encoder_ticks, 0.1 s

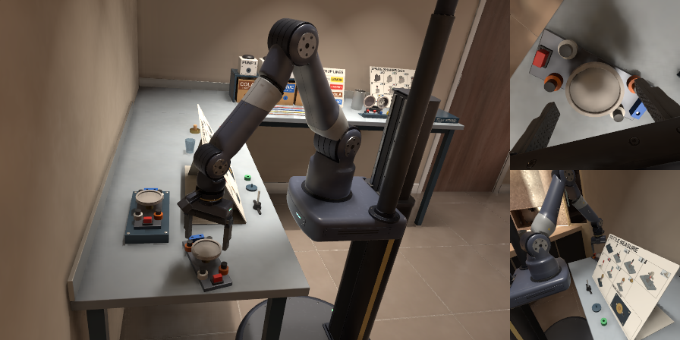R joints -25 45 93 0 42 -34, 457 185 83, 0 0 -100, 85 -52 0, 97. Torso joints 593. Base. Camera 554 989 676, -22 -88 -43, -98 19 11
1764,2559,3111,2047,2521,1666,97,593,0,0,2048

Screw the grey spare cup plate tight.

1763,2561,3112,2047,2519,1571,94,593,0,0,2048
